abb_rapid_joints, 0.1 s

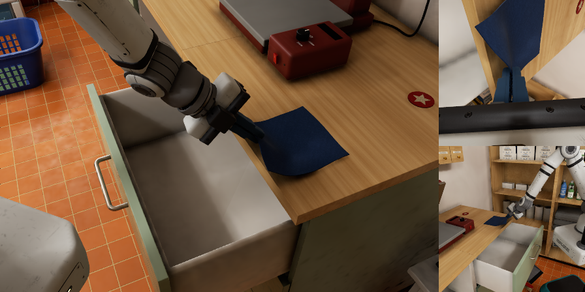R joints -70 27 125 -106 32 37, 356 469 311, 67 32 -67, 48 51 72, 2. Torso joints 489. Camera 477 -40 818, -24 65 -72, 94 35 0
MoveAbsJ [-69.8,27.0,124.5,-105.7,32.4,37.1], vmax, fine, tool0;
g_MoveTo 1.9;
Set_torso [489.0];

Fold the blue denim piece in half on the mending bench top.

MoveAbsJ [-68.2,25.8,118.6,-80.3,27.6,7.9], vmax, fine, tool0;
g_MoveTo 0.3;
